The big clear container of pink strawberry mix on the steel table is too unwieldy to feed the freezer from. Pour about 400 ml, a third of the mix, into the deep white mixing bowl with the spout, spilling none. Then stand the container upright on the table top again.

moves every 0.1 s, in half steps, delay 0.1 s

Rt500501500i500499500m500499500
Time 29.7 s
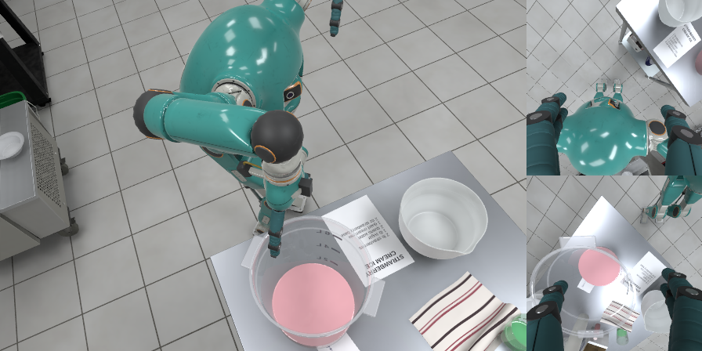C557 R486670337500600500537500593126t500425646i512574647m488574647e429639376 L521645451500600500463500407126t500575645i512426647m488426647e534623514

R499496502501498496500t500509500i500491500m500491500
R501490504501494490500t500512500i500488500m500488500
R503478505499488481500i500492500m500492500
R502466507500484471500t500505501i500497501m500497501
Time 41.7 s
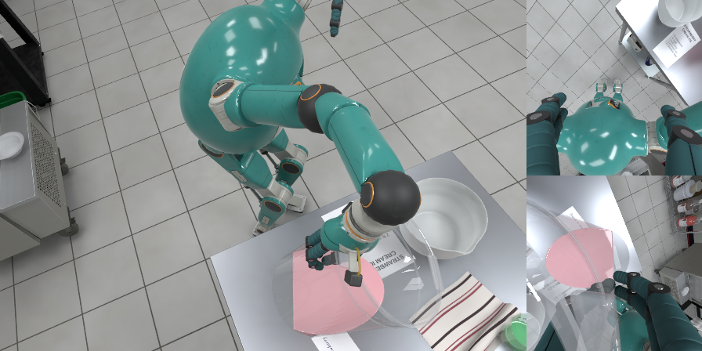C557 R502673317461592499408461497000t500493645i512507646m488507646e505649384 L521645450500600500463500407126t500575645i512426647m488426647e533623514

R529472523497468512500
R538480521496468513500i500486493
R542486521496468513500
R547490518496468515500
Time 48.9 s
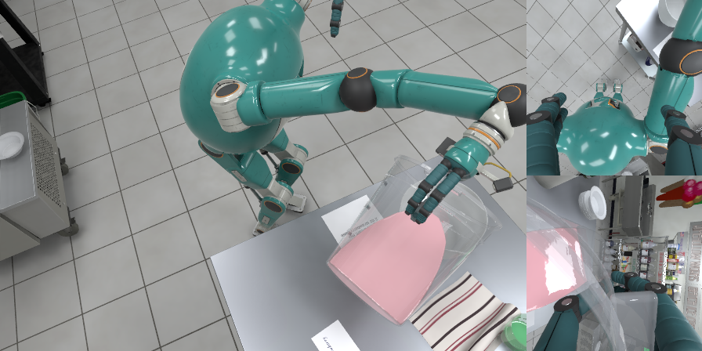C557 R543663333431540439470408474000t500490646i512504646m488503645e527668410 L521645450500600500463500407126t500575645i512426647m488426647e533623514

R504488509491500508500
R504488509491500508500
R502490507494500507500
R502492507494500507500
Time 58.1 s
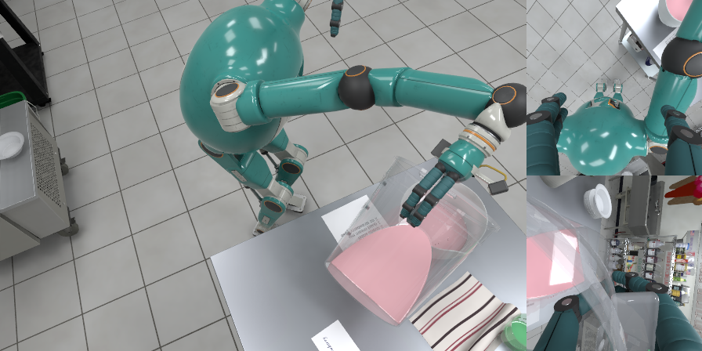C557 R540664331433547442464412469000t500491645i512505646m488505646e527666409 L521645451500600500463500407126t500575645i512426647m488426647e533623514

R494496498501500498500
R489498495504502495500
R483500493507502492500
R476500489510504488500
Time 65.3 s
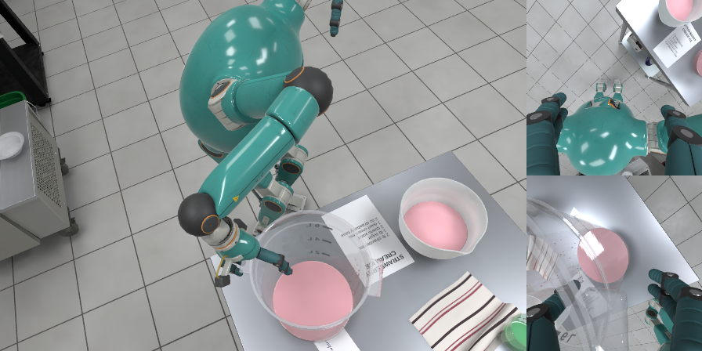C557 R469702324532595493408533521095t500443645i512555646m488556647e498641385 L521645451500600500463500407126t500575645i512426647m488426647e533623514

hold
hold
hold
hold
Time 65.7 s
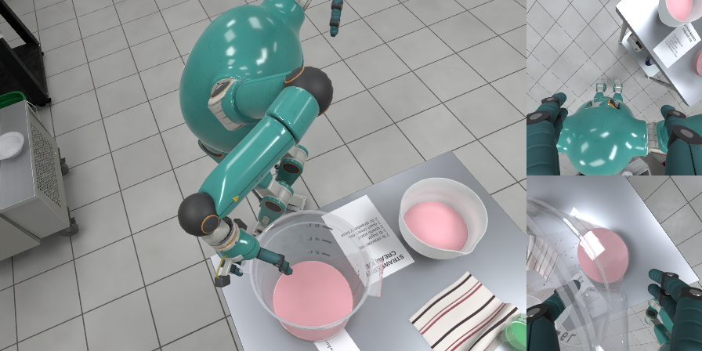C557 R469702324532595493408533521095t500443645i512555646m488556647e498641385 L521645451500600500463500407126t500575645i512426647m488426647e533623514

hold
hold
hold
hold
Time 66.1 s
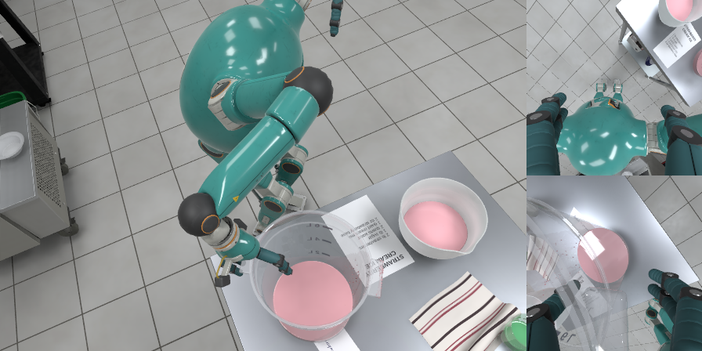C557 R469702324532595493408533521095t500443645i512555646m488556647e498641385 L521645451500600500463500407126t500575645i512426647m488426647e533623514

hold
hold
hold
hold
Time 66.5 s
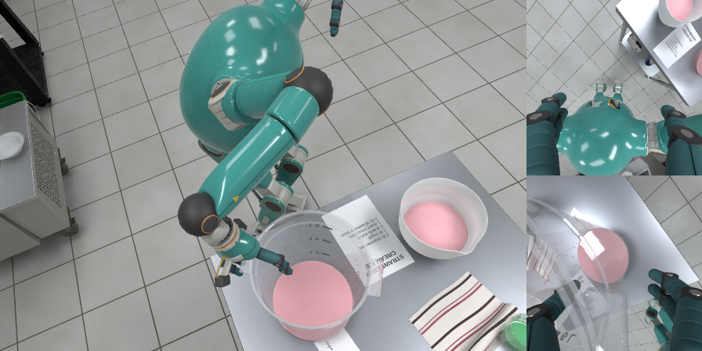C557 R469702324532595493408533521095t500443645i512555646m488556647e498641385 L521645451500600500463500407126t500575645i512426647m488426647e533623514

hold
hold
hold
hold
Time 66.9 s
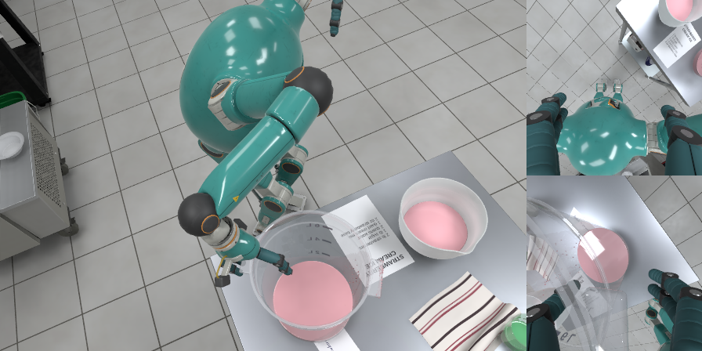C557 R469702324532595493408533521095t500443645i512555646m488556647e498641385 L521645451500600500463500407126t500575645i512426647m488426647e533623514

hold
hold
hold
hold
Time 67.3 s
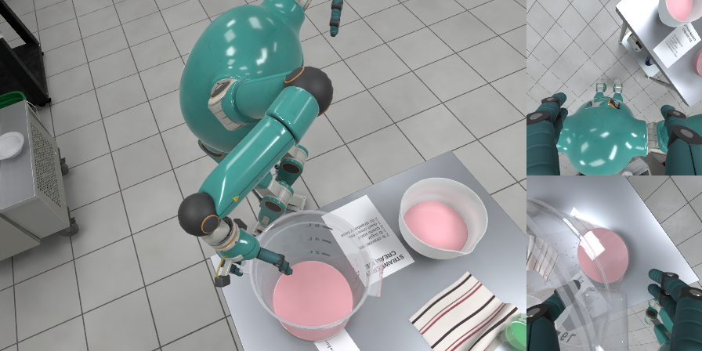C557 R469702324532595493408533521095t500443645i512555646m488556647e498641385 L521645451500600500463500407126t500575645i512426647m488426647e533623514

hold
hold
hold
hold
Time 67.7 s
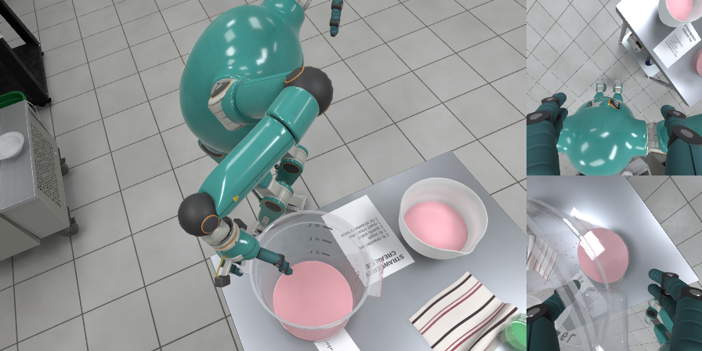C557 R469702324532595493408533521095t500443645i512555646m488556647e498641385 L521645451500600500463500407126t500575645i512426647m488426647e533623514

hold
hold
hold
hold
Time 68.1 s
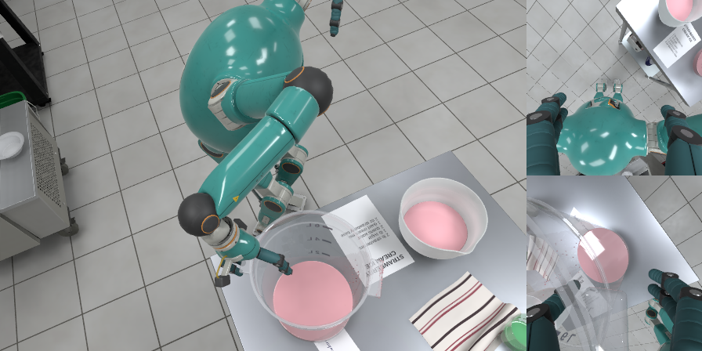C557 R469702324532595493408533521095t500443645i512555646m488556647e498641385 L521645451500600500463500407126t500575645i512426647m488426647e533623514

hold
hold
hold
hold
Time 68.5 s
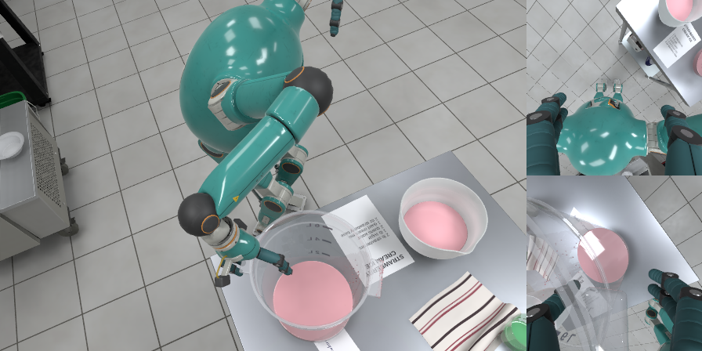C557 R469702324532595493408533521095t500443645i512555646m488556647e498641385 L521645451500600500463500407126t500575645i512426647m488426647e533623514

hold
hold
hold
hold
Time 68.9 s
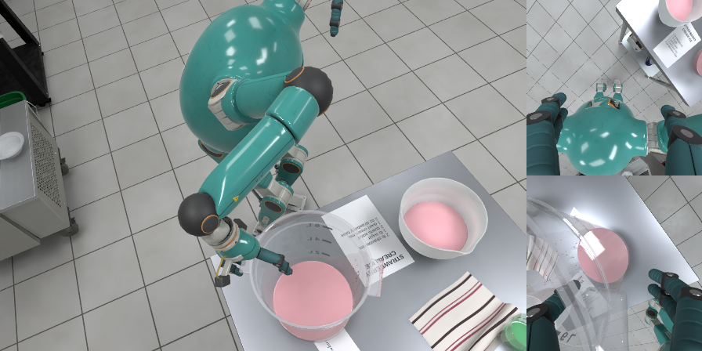C557 R469702324532595493408533521095t500443645i512555646m488556647e498641385 L521645451500600500463500407126t500575645i512426647m488426647e533623514

R502502499
hold
hold
R498498499t500501500i500499500m500499500
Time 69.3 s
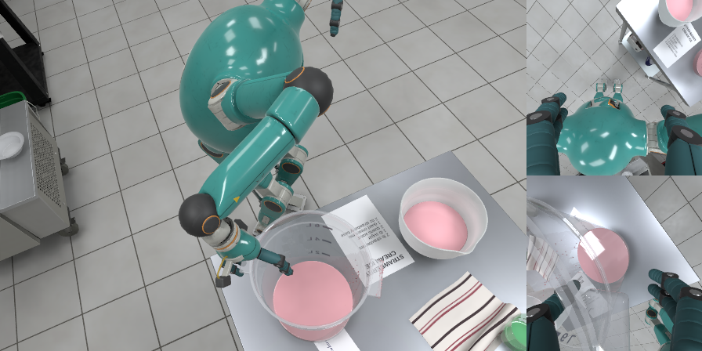C557 R470703323532595493408533521095t500443645i512555646m488556647e498641385 L521645451500600500463500407126t500575645i512426647m488426647e533623514

R498492501t500492500i500508500m500507500
R495482503t500483500i500515500m500512500
R491460504t500485501i500514501m500514501
R484438504
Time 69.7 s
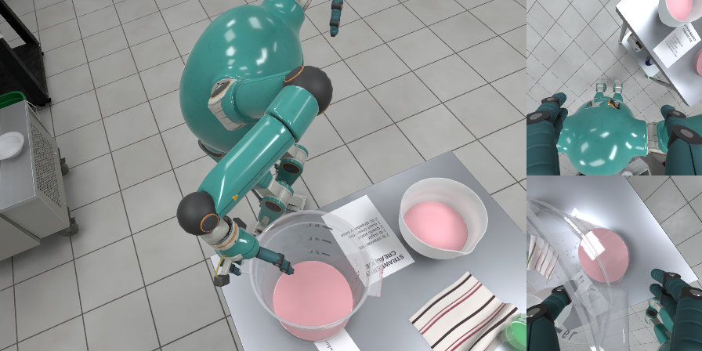C557 R469701324532594493408533521108t500436646i512562647m488561647e498640385 L521645451500600500463500407126t500575645i512426647m488426647e533623514

R478420504500498500500i500506500m500508500
R473412507t500497499m500504499
R471412508500500500500
R469416508
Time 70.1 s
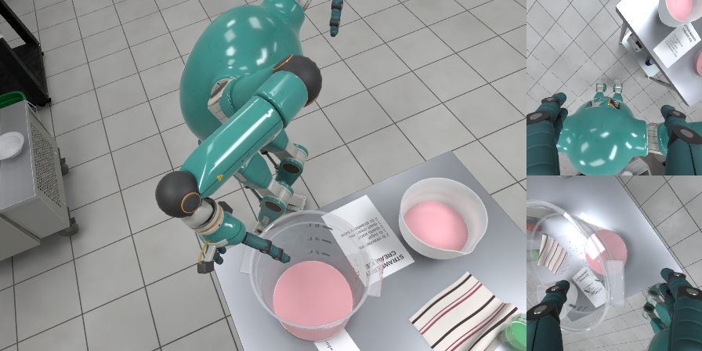C557 R464682325532595493408533521126t500427646i512574647m488573647e490633387 L521645451500600500463500407126t500575645i512426647m488426647e533623514

R472428504t500499500
R476442503
R484460504
R491476504
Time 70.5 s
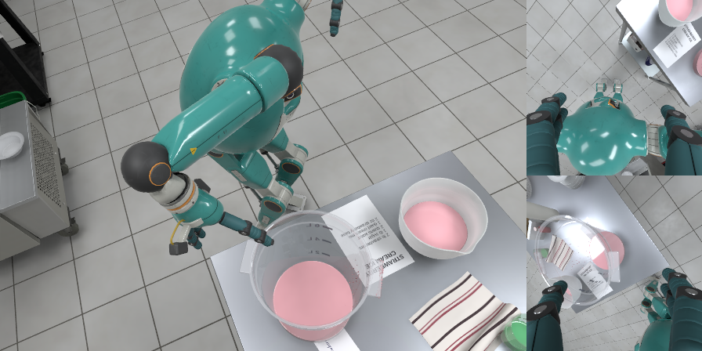C557 R458667326532595493408532521126t500425645i512574647m488574646e483628388 L521645451500600500463500407126t500575645i512426647m488426647e533623514

R496490501
R498498499
hold
hold
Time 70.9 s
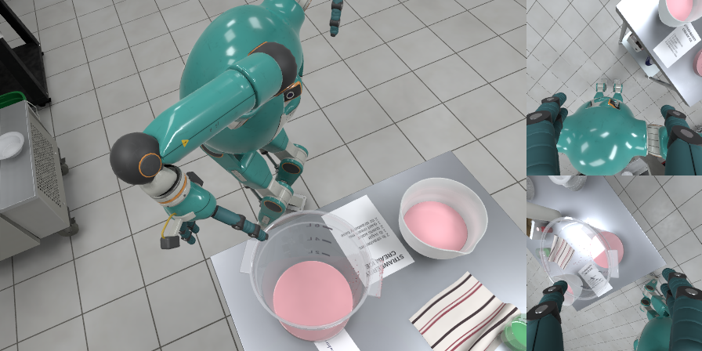C557 R457665326532595493408533521126t500425646i512574647m488574646e482628388 L521645451500600500463500407126t500575645i512426647m488426647e533623514

hold
hold
hold
hold
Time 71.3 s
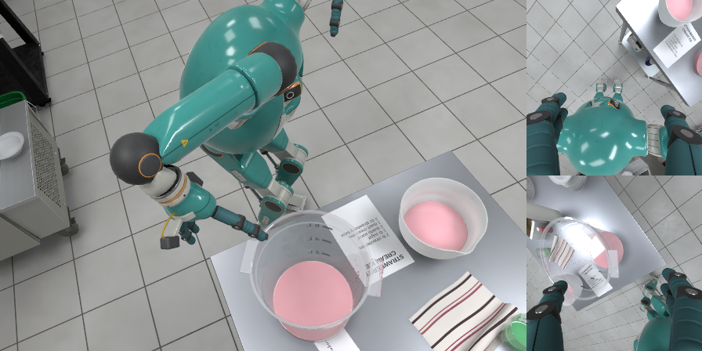C557 R457665326532595493408533521126t500425646i512574647m488574646e482628388 L521645451500600500463500407126t500575645i512426647m488426647e533623514

hold
hold
hold
hold
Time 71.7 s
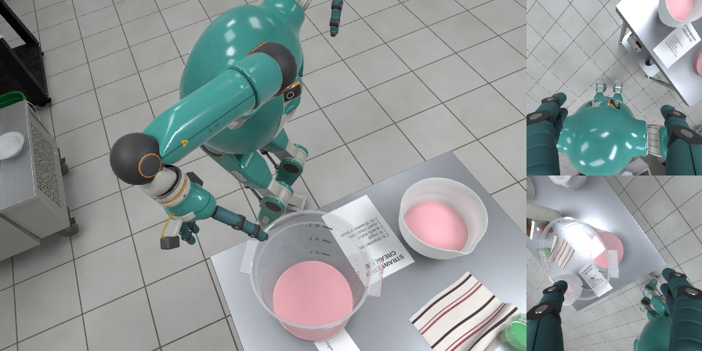C557 R457665326532595493408533521126t500425646i512574647m488574646e482628388 L521645451500600500463500407126t500575645i512426647m488426647e533623514

hold
hold
hold
hold
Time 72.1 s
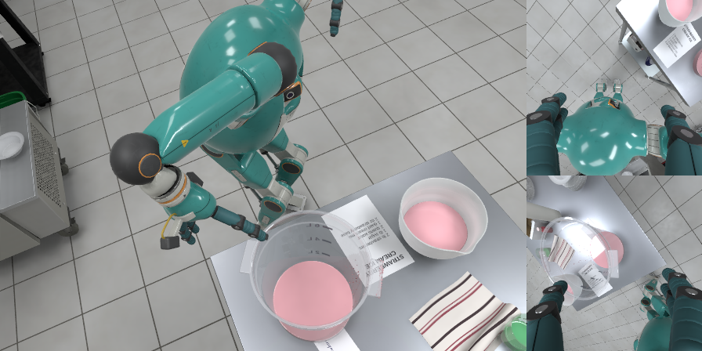C557 R457665326532595493408533521126t500425646i512574647m488574646e482628388 L521645451500600500463500407126t500575645i512426647m488426647e533623514

done
